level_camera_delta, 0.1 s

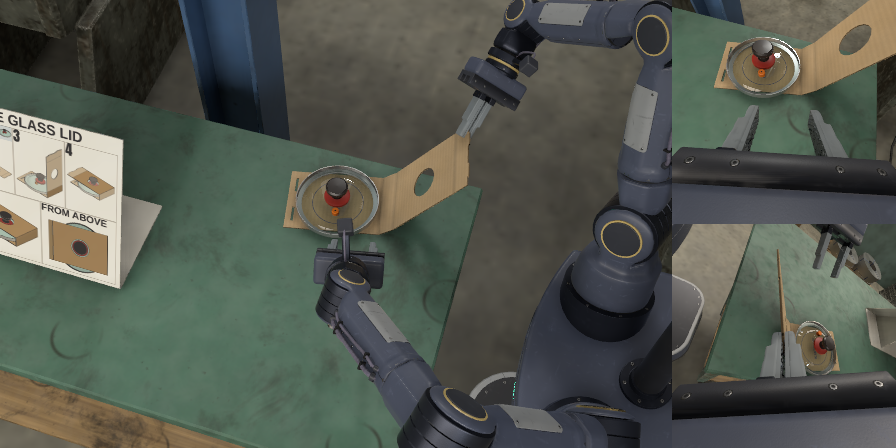R 215 1213 952, -49 57 -66, -80 -59 8, 2. L 12 1269 743, 8 64 76, 99 0 -10, 55. Camera 1394, -1 85 53, 100 1 0

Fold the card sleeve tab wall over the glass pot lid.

R483489501498500491498 L500500500
